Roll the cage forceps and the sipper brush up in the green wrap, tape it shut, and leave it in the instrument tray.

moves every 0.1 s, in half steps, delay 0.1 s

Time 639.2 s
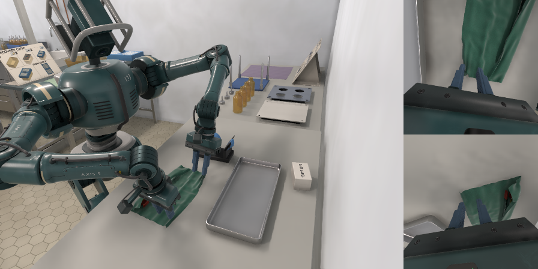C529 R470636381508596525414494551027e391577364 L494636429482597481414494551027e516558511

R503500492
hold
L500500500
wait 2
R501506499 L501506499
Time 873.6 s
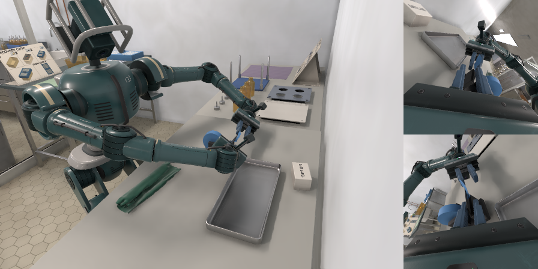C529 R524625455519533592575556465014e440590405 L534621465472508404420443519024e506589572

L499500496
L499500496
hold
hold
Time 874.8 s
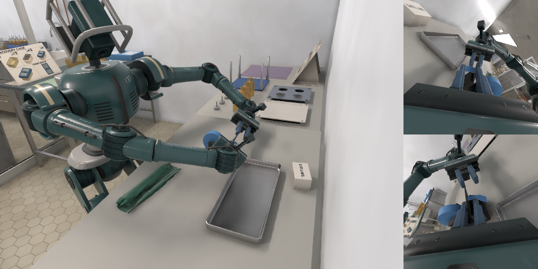C529 R524625455519533592575556465014e440590406 L533621464472507404420444519024e506589572

hold
hold
R504500504
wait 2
R503500506
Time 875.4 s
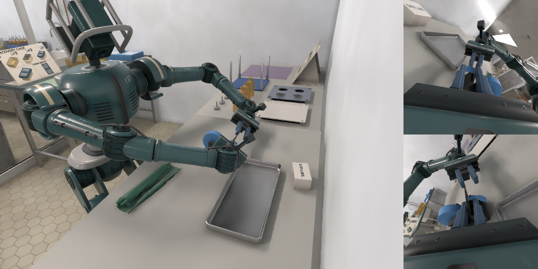C529 R524625455519533593575556465014e441590406 L533621464472507404420444519024e506589572

R504498507
hold
R505498509
hold
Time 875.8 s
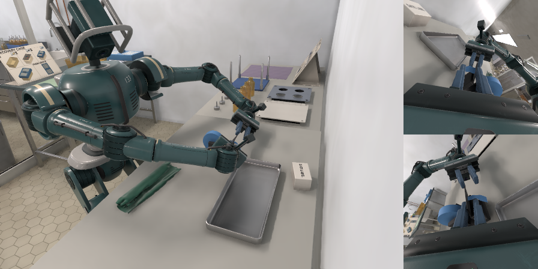C529 R524625455519533592575556465014e441590406 L533621464472508404420444519024e506589572

R505498509
hold
hold
R505498509
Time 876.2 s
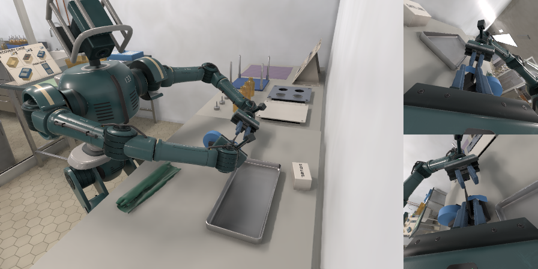C529 R524625456519533592575556465014e441590406 L533621464472508404420444519024e506589572

hold
R505500509
R505500512
hold
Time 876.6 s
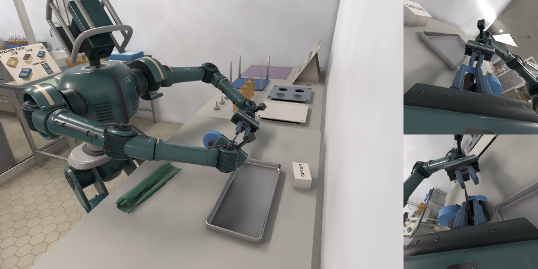C529 R524625456519533592575556465014e441590407 L533621464472508404420444519024e506589572

R505498512
hold
hold
hold
R505498512
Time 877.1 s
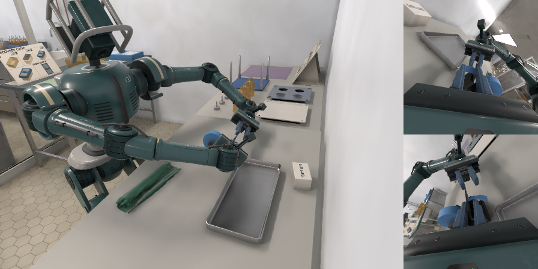C529 R525625456519533592575556465014e441590407 L533621464472507404420444519024e506589572

hold
hold
hold
R504498510
R505498512
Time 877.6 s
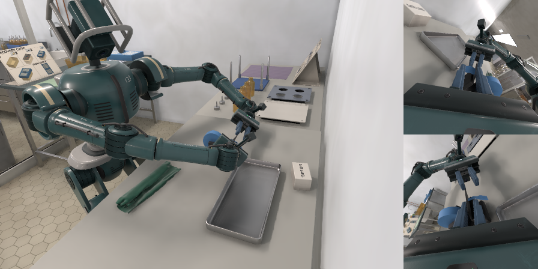C529 R525624457519533592575556465013e441590408 L533621464472507404420444519024e506589572

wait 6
R502500509
hold
hold
R504500510
hold
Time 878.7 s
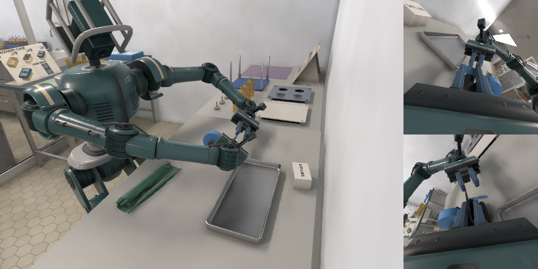C529 R525624457519533592575556465014e442590408 L533621464472507404420444519024e506589572

hold
hold
R504502510
hold
R504500510
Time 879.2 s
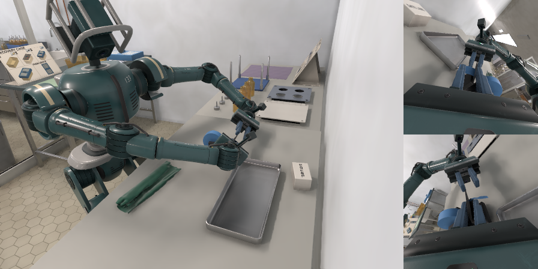C529 R526624458519533593575556465014e442590409 L533621464472508404420444519024e506589572

R504500510
R504500510
R502500511
hold
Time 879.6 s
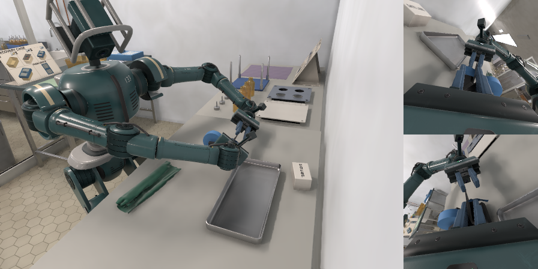C529 R526624459519533593575556465013e442590409 L533621464472507404420444519024e506589572

R502500509
hold
R502500509
hold
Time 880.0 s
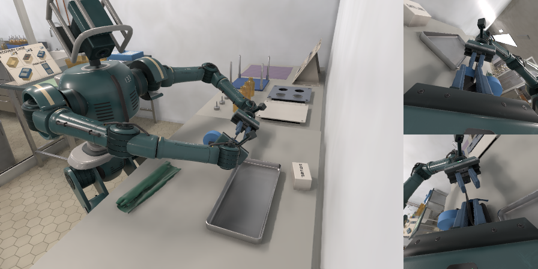C529 R526624459519533592575556465014e442590409 L533621464472507404420443519024e506589572

R504502507
R504502507
R504500510
L501502499
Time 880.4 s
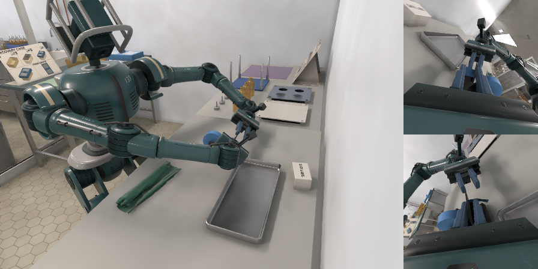C529 R526624459519533593575557465014e442590410 L533621464472507404420444519024e506589572

hold
hold
hold
R504500510
hold
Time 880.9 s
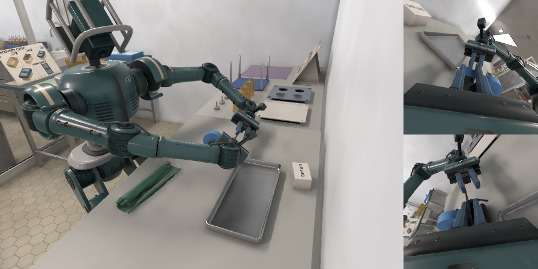C529 R526624459519533592575556465014e442590410 L533621464472507404420444519024e506589572

hold
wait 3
R504500510
hold
hold
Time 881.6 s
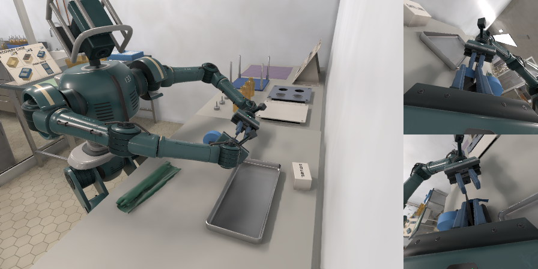C529 R526624460519533592575556465014e443590411 L534621464472507404420443519024e506589572

R504502510
hold
hold
R502500509
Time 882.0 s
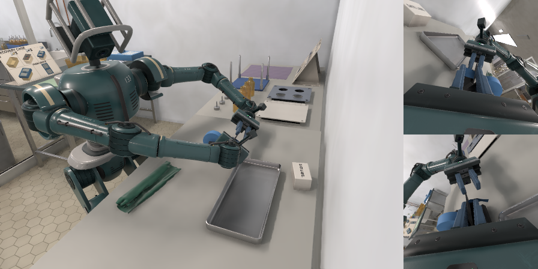C529 R526624460519533592575557465014e443590411 L534621464472507404420443519024e506589572

hold
hold
R501500507
hold
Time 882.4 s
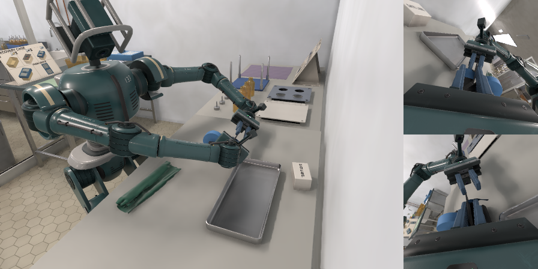C529 R527624461519533592574556465013e443590411 L534621464472507404420443519024e506589572

R504500507
hold
R502500509
hold
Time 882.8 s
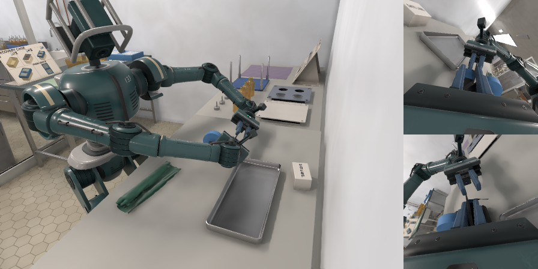C529 R527624461519533592575557465014e443590412 L534621464472507404420443519024e506589572

hold
R503502506
R504502507
hold
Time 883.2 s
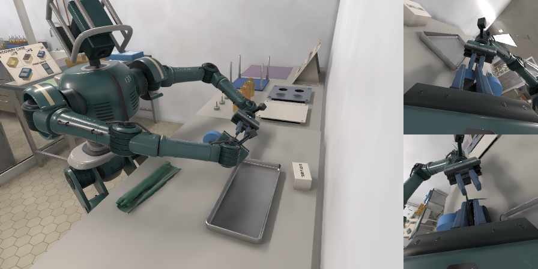C529 R527624461519533593575557465014e443591412 L534621464472507404420443519024e506589572

R504502510
hold
hold
hold
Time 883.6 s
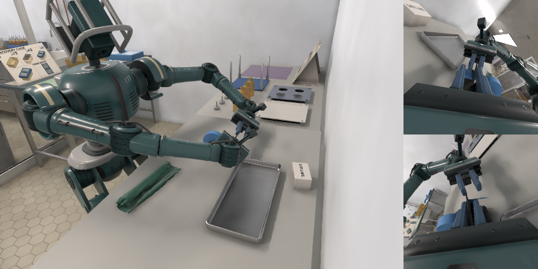C529 R527624462519533593575557465014e443591412 L534621464472507404420443519024e506589572

hold
R503500503
hold
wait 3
R504500504
